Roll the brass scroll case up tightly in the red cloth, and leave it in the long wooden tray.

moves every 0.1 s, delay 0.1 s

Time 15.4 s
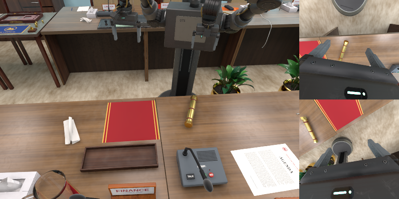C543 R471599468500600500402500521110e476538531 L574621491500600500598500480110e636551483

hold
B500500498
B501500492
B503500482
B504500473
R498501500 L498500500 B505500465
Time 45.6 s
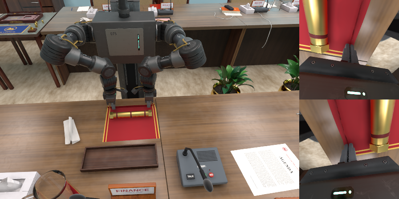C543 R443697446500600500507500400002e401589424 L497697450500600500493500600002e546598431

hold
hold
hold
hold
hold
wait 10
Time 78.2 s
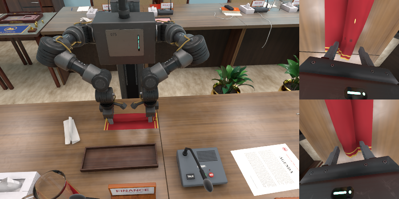C543 R445691421499599515507515401063e395590424 L499691425499599515493485599063e550592433

R500499500481500498500e497490502 L500499501481500499500
R500499500481500498500e502490502 L500499500481500499500
R500500500481500499500 L500500500481500499500
R500501500481500500500 L500502500481500499500
R500501499481500499495 L501502500481500498495
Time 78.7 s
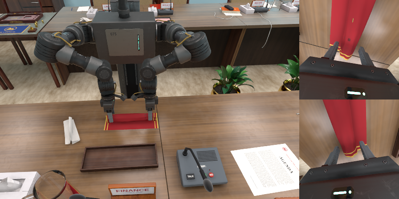C543 R445691421502598480507480402063e397586425 L499691425501598481492519598063e548590433

R499502499482500499500 L501502501482500498500
R498502500483500499492 L500501501483500499490e469500496
R499502500483500499500 L499502500483500499500
R500502500486500499500 L499501500485500499500
R500501500492500500500
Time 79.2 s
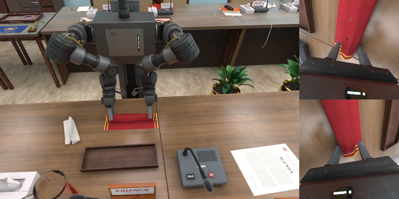C543 R445692421504587452506451413052e410588425 L499692425504588452493548587053e532591430

R500500500497500500500
R500500500 L501500499500500500500
hold
hold
R500500500500500500485 L500500500500500500484
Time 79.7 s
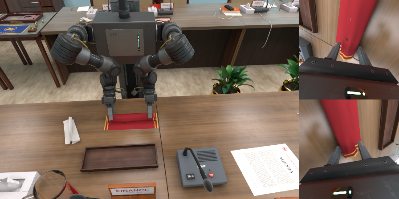C543 R445692421504586449506449414052e412588426 L499692425504587450494550586053e531591430

hold
hold
hold
hold
hold
R500500500502500500500 L500500501502500500500
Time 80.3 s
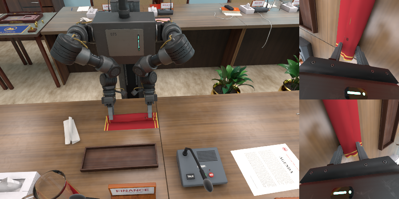C543 R445692421504586449506449414042e412588426 L499692425504587450493550586041e531591430

R500499500508500501500 L500500500508500500500
R500499500514500501500 L500499500513500500500
R500499500517500501500e469494499 L500499500516500501500
R500499500517500501500 L500499500518500502500
R500499501518500501500 L500499500519500502500
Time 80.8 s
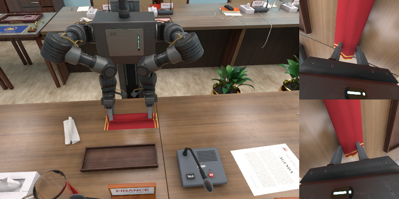C543 R445691421502595470507470405041e400586425 L499691425503596471493529595041e544590432

R500499501519500500500 L500499501519500502500
R500498501519500500500 L499499500519500501500
R500499500519500501500 L499500500519500501500
R500500500519501501500 L499500500519500501500
R501501500519501501500 L500500500519500501500
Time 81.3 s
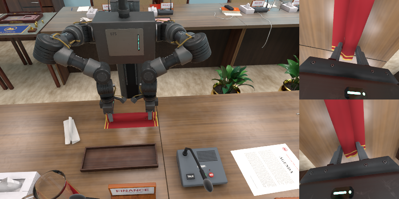C543 R445691421500600504507504400041e393589424 L499691425500600505493495600041e551591433

R500501500519500501500 L500501500519500501500
R500501500518500501500 L500501500518500501500
R500502500518500502500e518508498 L500501500518500501500
R500502500518500502500 L500502501518500501500
R501502501517500501500 L501502501517500501500
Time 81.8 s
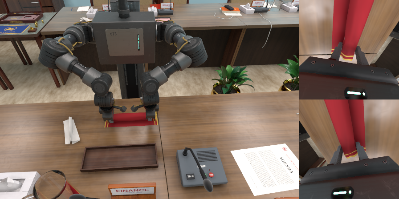C543 R445691421497593537507537408042e401593423 L499692425497593538493462592041e545596431

R501502501514500501500 L500501501514500501500
L500501501508500500500
R500501501502500500500
hold
hold
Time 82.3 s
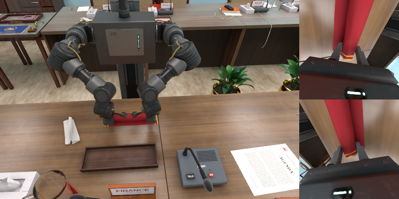C543 R446692421497587549506549413041e406597423 L499692425497587550494450586041e539599430

hold
R500500500
R500500500500500500514 L500500500500500500514
R500500500500500500508 L500500500500500500508
hold
hold
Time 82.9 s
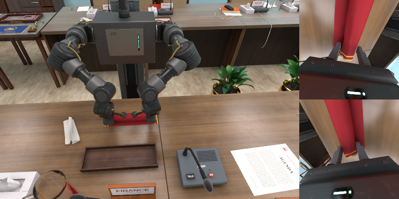C543 R446692421497587549506549413050e406597423 L499692425497587550494450586055e539599430

hold
hold
R500500501498500500505 L500500500498500500505
R499499501492500500500 L500499500492500499500
R499498500486500500510 L500497500486500499510
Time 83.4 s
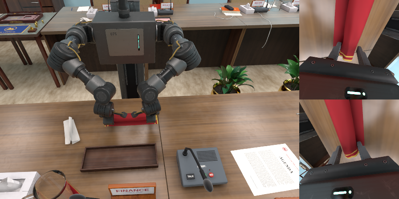C543 R446692421497588547506547412054e404596423 L499692425497588548494452588053e541598430

R500497500483500499500 L500496500483500499500
R501497500482500499504 L500497499482500499504e517486505
R500498500482500499500 L500498499482500500500
R500499500482500498500 L500498500482500500500
R501499500482500498500 L500498500482500499500
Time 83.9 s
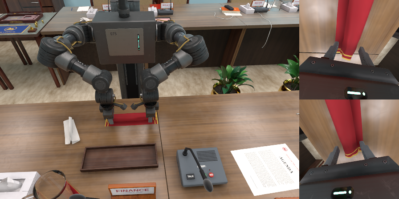C543 R445691421499598518507518402063e394590424 L499691425499598518493482598063e550592433

R500498500481500499500e498489503 L500499500481500499500
R500499500481500499500e504490503 L500500500481500499500
R500500500481500499500 L500500499481500499500
R500501500481500499500 L500500499481500499500
R499502500481500499495 L500501499481500499495
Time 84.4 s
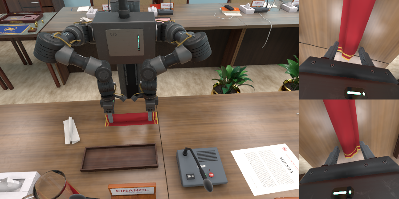C543 R446691421502599483507483402063e396586425 L499691424501599484493516598063e549590433

R499502500482500499500 L500502500482500499500
R499502500482500499494 L501503501483500498490
R500502500483500500500 L500503501483500499500e461502495
R500502501486500500500 L500502501485500499500e461503496
R500501501492500500500 Le476502498
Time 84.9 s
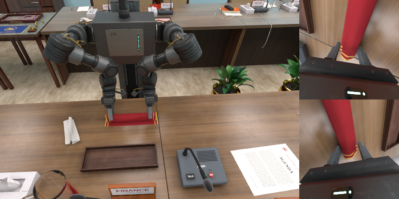C543 R445692421504588453506453412054e410588425 L499692424503589454493546588053e533591430

L499501500498500500500
R500500499
R500501499500500500500 L500501500
R500500500
hold
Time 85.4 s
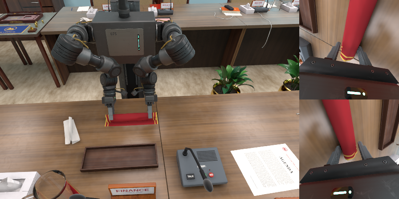C543 R445692421504586449506449414054e412589425 L499692424503587450493550586053e531591430

R500500500500500500484 L500499500500500500484
R500500500
hold
hold
hold
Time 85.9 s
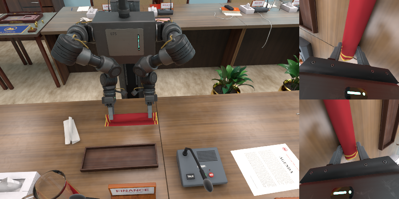C543 R445692421504586449506449414041e412589425 L499692424503587450493550586041e531591430

hold
R500500500502500500500 L501500500502500500500
R500499500508500501500 L501500500507500500500
R500498499513500501500 L501499500513499500500
R500498499516500501500 L500499500517499501500
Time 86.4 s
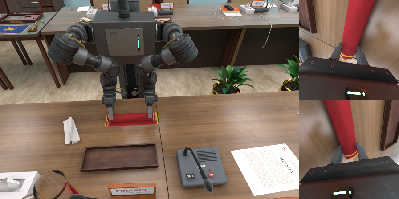C543 R445692421503591458506458410041e406588425 L499692424504591458493542591041e538590431

R499498500518500501500 L500499501518500501500
R500498500519500501500e477496501 L500499501519500502500
R500498500519500500500 L499499501519500502500
R500499500519500500500 L499499501519500502500
R499499501519500501500 L499499501519500501500
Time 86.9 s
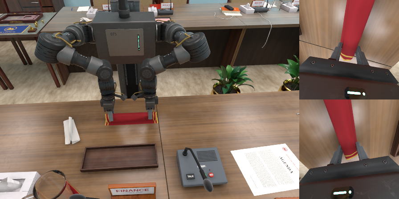C543 R445691421501600490507490401041e394587425 L499691425501600491493509599041e550591433

R500500501519500501500 L500500500519500501500
R500500501519500501500 L500501500519500501500
R500501500519500501500 L501501500519500501500
R499501500518500501500 L500501500519500501500
R499502500517500502500 L500500500518500501500
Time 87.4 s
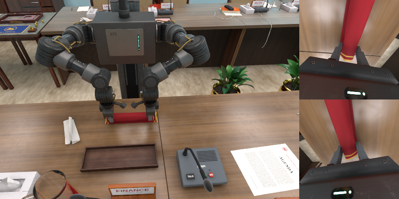C543 R445691421499597525507525403041e396592424 L499692425498597526493474596041e548595432

R499502500517500502500 L500500500517500501500
R500502501517500501500 L501501501517500500500
R501501501514500501500 L501502501514500500500
R500500501508500501500 L500501500508500500500
hold
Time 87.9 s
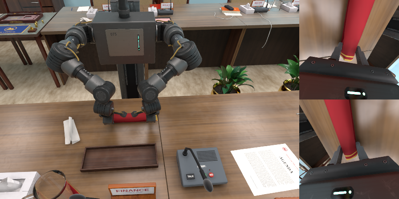C543 R445692421497587549506549413041e405597423 L499692425496587550494450586041e539599430

hold
hold
hold
hold
hold
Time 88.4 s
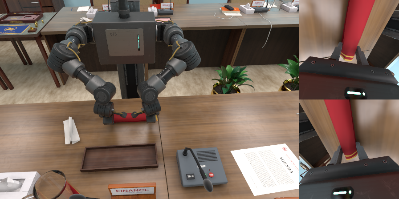C543 R445692421496587549506549413041e405597423 L499692425497587550494450586041e539599430

hold
R500500500500500500514 L500500500500500500515
R500500500500500500508 L500500500500500500508
hold
hold
hold
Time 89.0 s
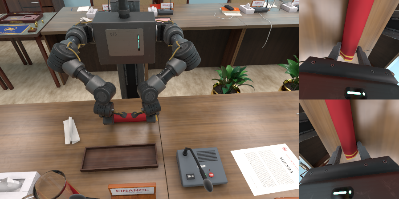C543 R445692421496587549506549413049e405597423 L499692425497587550494450587049e539599430

hold
R500499500498500500505 L501499501498500500505
R500498499492500499500e488490501 L501498501492500499500
R500497500486500499510 L501497500486500499510
R500497501483500499500 L500497500483500499500e520487505
R501498501482500499504 L500497500482500499504e518486505
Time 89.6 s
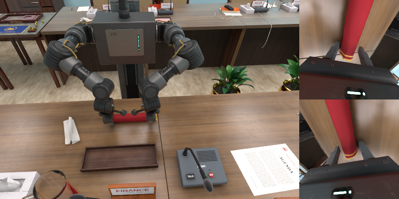C543 R445691421497593536507537407059e399593423 L499692425498593537493463592059e546595431

R501499500482500499500 L499498500482500500500e515489505
R500499500482500498500 L500499500482500500500
R499499500481500498500 L500499500481500499500
R499499500481500499500 L499499500480500499500
R500500500481500499500 L498500501481500499500
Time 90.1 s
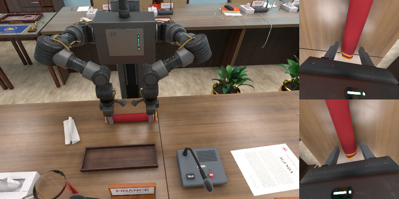C543 R445691421500600503507503400063e393588424 L499691425500600504493496600063e551591433

R500500500481500499500 L499501500481500499500
R500500500481500499500 L501501500481500499500
R500501500481500499495 L500501500482500499495
R500501501482500499500 L500501500482500499500
R500502501483500500490e531500501 L500502500482500498494
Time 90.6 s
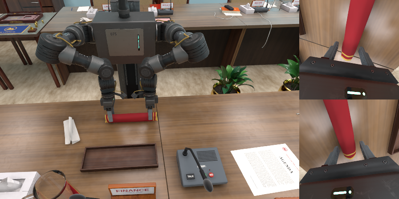C543 R445691421503595469507469405059e400588425 L499691425502596471493529595058e544591432

R500502500483500500500e537501502 L500502500483500499500e459500496
R500501500486500499500e533503502 L500501500486500499500e459497498
R500501500 L500500500e474497499
R500501500498500500500
hold
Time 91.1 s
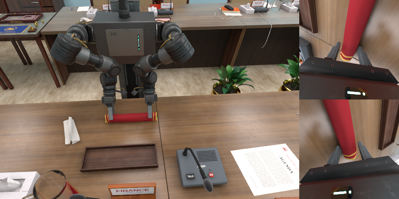C543 R445692421504586450506449414053e412588425 L499692425504586450494550586053e529590430

L501501500500500500500
R500499500
hold
hold
R500500500500500500482 L500500500500500500482
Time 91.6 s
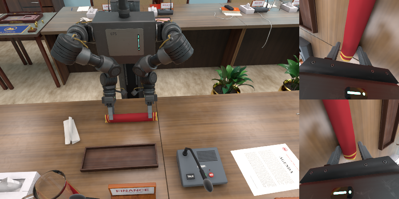C543 R445692421504586449506449414053e412588425 L499692425504586450494550586053e529590430

hold
hold
hold
hold
hold
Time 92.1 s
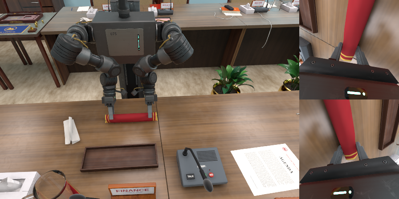C543 R445692421504586450506449414041e412588425 L499692425504586450494550586041e529590430

hold
R500497500 L499497500
R500493500 L499493500
R500490500 L499490500
R501489500 L500488500
R501487500 L499487499
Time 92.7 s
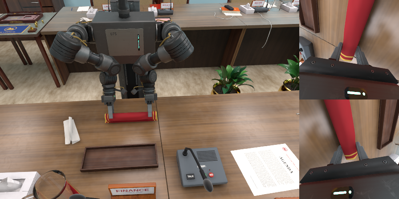C543 R445688421504586450506449414041e411585426 L499689425504586450494550586041e530587431

R501486499 L499487499
R500487497 L499487498
R500488496 L499487496
R500489495 L499488495
R500490493 L499489493
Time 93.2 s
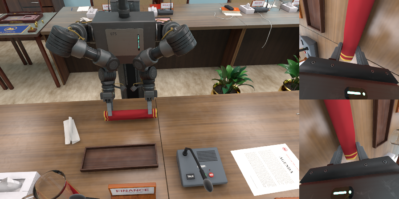C543 R445682419504586450506449414041e408580427 L499682423504586450494550586041e532581433

R500490488 L498489488
R498491482 L498489481
R497491476 L497490474
R496491471e477497501 L496491468e516497503
R496492465e478498501 L494491463e512498503
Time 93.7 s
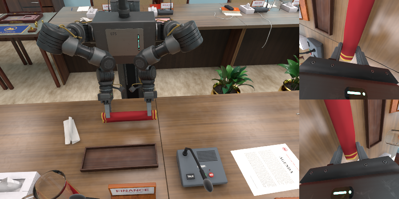C543 R444677409504586450505450414041e398577428 L498677412504587450494550586041e540578435

R497493462 L494491461
R496494463 L493494462
R495496465 L493497465
R494498466 L493499466
R494499466 L493500467
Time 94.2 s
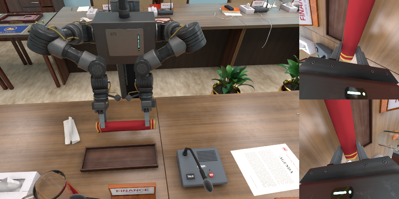C543 R442675389504586450506450414041e389580427 L495675392504587450494550586041e542581434

R493499466e493505499 L493501467
R493501467e496505499 L492501467
R494502469 L492502469
R494503472 L493503472
R496502475 L496503475
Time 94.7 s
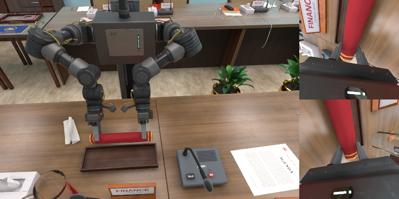C543 R438676372504586450506450414041e387584426 L492676375504587450494550586041e537586432

R499502477 L498502478
R500503480 L500504480
R499505481 L499505481
R498506482 L499505483
R498506484 L499504485
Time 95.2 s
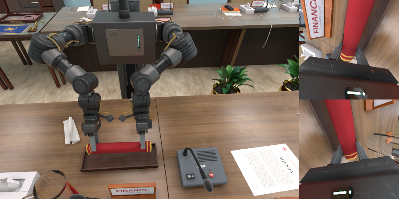C543 R438678361504586450506450414041e389588425 L491678365504587450494550586041e533590431

R499506486 L499504487
R500505488e501513497 L501504489
R501505491 L501504490
R500504493 L500504491
R500503496 L500503495
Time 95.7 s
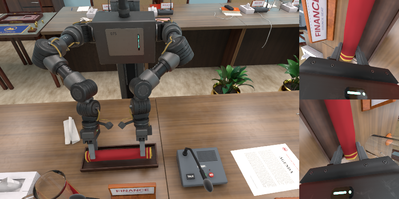C543 R438681355504586450506450414041e391594423 L491681358504587450494550586041e530594430

hold
hold
hold
hold
R500501499 L500501500
R500503499 L500504499
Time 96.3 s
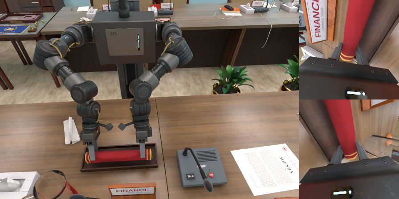C543 R438681354504586450506449414041e391594423 L491681358504586450494550586041e530594430

R501505499 L500506500
R501506500 L500506500
R501506501 L500505502
R500505503 L499504504
R500504506 L499504506
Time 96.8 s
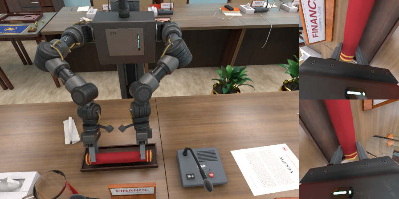C543 R438685354504586450506449414041e391597423 L491684358504587450494550586041e530596429

R500504509 L498505508
R500505510 L499505509
R500506509 L499506510
R500505508 L499506509
R500504507 L499506507
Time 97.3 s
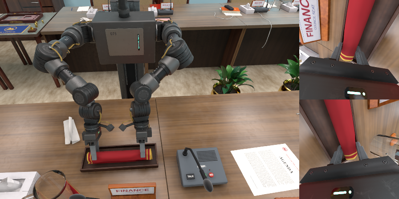C543 R437687358504586449506449414041e389598423 L491688362504586450494550586041e531597429

R500504506 L499505505
R501503505 L499504505
R501503503 L500503504
R501502502 L500501503
L500501502
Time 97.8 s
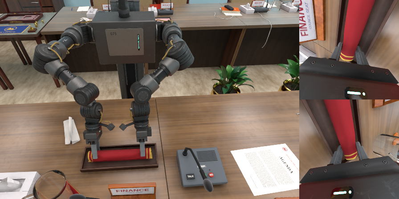C543 R437690361504586450506449414041e389599423 L491690364504586450494550586041e532598429

hold
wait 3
R500500501 L500500501
R500501501 L500501501
L500502500
R500501500 L500502500
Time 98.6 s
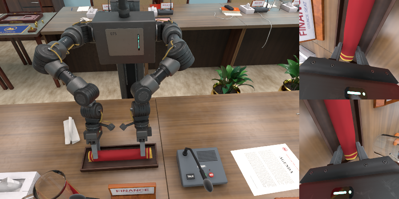C543 R437690361504586450506449414041e388599423 L491691365504586450494550586041e532599429

R500502500
R500503500 L500502500
L500503500
R500500500500500500500 L500500500
hold
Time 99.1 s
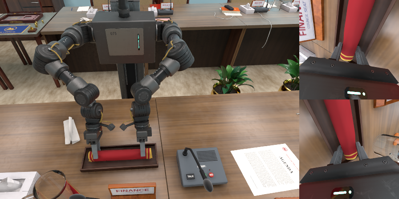C543 R437690361504586449506449414041e388599423 L491691365504586449494551586041e532599429

hold
hold
hold
hold
R500500500500500500515 L500500500500500500514
R500500500500500500510 L500500500500500500510
